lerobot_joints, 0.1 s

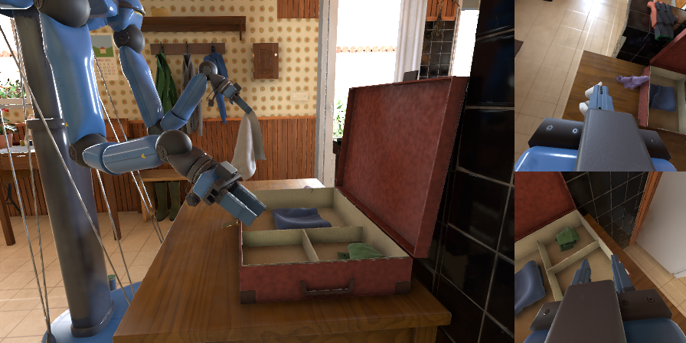R joints 33 -3 105 9 -47 -10, 524 -478 165, 74 -35 -57, -43 -90 0, 40. L joints -5 7 136 -7 -98 6, 538 200 347, 71 6 -71, 8 -100 0, 2. Torso joints 705. Base. Camera 505 -1019 388, 5 97 -24, 100 -6 -2
{"right_j1.pos": 33.3, "right_j2.pos": -3.4, "right_j3.pos": 105.3, "right_j4.pos": 8.7, "right_j5.pos": -47.4, "right_j6.pos": -10.5, "right_grip.pos": 42, "left_j1.pos": -5.4, "left_j2.pos": 7.1, "left_j3.pos": 136.0, "left_j4.pos": -7.0, "left_j5.pos": -98.4, "left_j6.pos": 6.0, "left_grip.pos": 2, "t1.pos": 704.7, "forward.pos": 0.0, "left.pos": 0.0, "turn_left.pos": 0.0}

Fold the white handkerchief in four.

{"right_j1.pos": 33.3, "right_j2.pos": -3.5, "right_j3.pos": 105.3, "right_j4.pos": 8.7, "right_j5.pos": -47.4, "right_j6.pos": -10.5, "right_grip.pos": 42, "left_j1.pos": -5.3, "left_j2.pos": 7.1, "left_j3.pos": 136.0, "left_j4.pos": -7.0, "left_j5.pos": -98.4, "left_j6.pos": 5.9, "left_grip.pos": 0, "t1.pos": 704.7, "forward.pos": 0.0, "left.pos": -0.1, "turn_left.pos": 0.0}
